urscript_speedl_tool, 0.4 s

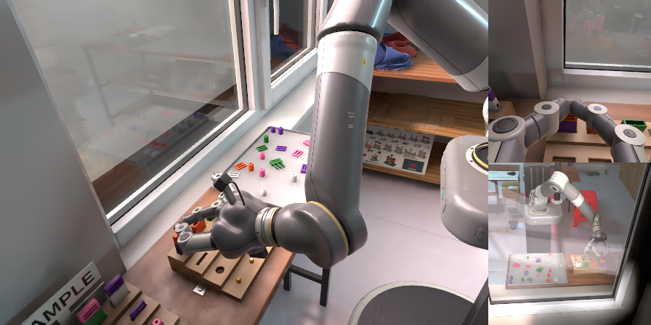R -141 430 441, -83 34 44, 48 2 88, 0, tips 0 -12 176, 30 116 164, 0 10 178, -30 117 164. Camera 552, -5 56 83, 100 8 0

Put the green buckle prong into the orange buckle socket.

speedl(in_tool([0.018, -0.001, -0.017, 0.00, 0.00, 0.00]), a=5)
rq_move(222)
set_thumb([0.000, -0.013, 0.000])
set_index([0.000, 0.009, -0.008])
set_middle([0.000, 0.016, 0.000])
set_ring([0.000, 0.006, -0.006])
